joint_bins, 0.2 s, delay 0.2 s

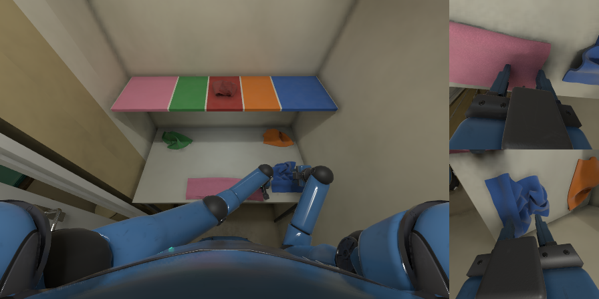R joints 29 -4 117 12 -91 -116, 450 -371 971, 42 0 -91, 91 0 42, 45. L joints -49 34 44 0 -78 46, 429 -192 839, 1 0 -100, -6 -100 0, 56. Torso joints 781. Base. Head 0 54. Camera 102 0 1697, 58 0 -81, 0 -100 0

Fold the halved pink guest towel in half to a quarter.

128 128 128 128 128 128 123 129 125 134 128 126 127 125 128 128 128 128 128 128
